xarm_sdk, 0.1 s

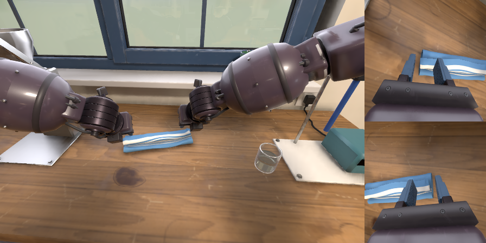R 737 18 955, 61 23 -76, 27 -96 -7, 43. L 670 234 954, 65 12 -75, 26 -96 7, 42. Head 4 34. Camera 260 6 1281, 82 6 -56, 7 -100 0
right.set_servo_cartesian([736.8, 17.5, 955.4, -174.6, -40.6, 12.3])
right.set_gripper_position(392)
left.set_servo_cartesian([669.9, 234.3, 954.4, 174.9, -40.8, 18.4])
left.set_gripper_position(384)
head.move(4.3, 34.4)

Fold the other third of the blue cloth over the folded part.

right.set_servo_cartesian([716.4, 13.5, 953.2, -171.0, -33.9, 10.6])
right.set_gripper_position(456)
left.set_servo_cartesian([655.1, 232.9, 952.2, 171.4, -33.8, 20.0])
left.set_gripper_position(456)
